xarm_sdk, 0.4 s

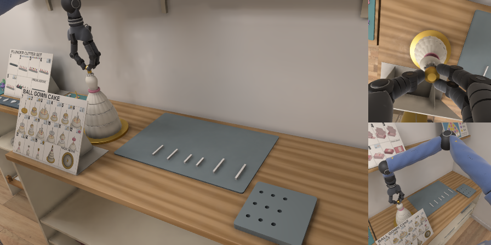R 795 15 339, 1 0 -100, 16 -99 0, 17, tips 0 -19 175, 15 21 177, -15 19 176. Base. Camera -150 -1113 788, 72 49 -49, 52 -85 -10
arm.set_servo_cartesian([794.5, 15.0, 338.7, -179.9, -0.6, 9.2])
arm.set_gripper_position(93)
arm.move_thumb(0.0, -19.3, 175.3)
arm.move_index(15.2, 21.2, 177.1)
arm.move_middle(-15.2, 18.7, 176.2)
base.move(0.0, 0.0, 0.0)

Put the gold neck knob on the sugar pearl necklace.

arm.set_servo_cartesian([797.5, 15.2, 335.3, -179.3, -0.1, -37.9])
arm.set_gripper_position(11)
arm.move_thumb(0.0, 3.9, 164.4)
arm.move_index(15.2, -2.4, 168.2)
arm.move_middle(-15.2, 0.2, 169.4)
